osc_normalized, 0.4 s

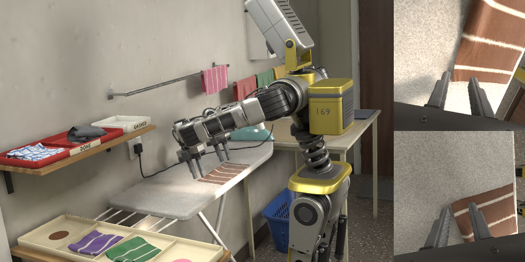R 472 -172 907, -28 -1 -96, -96 -1 28, 30. L 469 53 906, -28 0 -96, -96 -1 28, 30. Base. Camera -519 1482 1513, 55 -80 -24, -84 -54 -10

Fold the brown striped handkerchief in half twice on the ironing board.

[0.024, 0.002, 0.017, 0.000, 0.000, 0.000, 0.46, 0.021, -0.003, 0.012, 0.000, 0.000, 0.000, 0.46, 0.000, 0.000, 0.000]
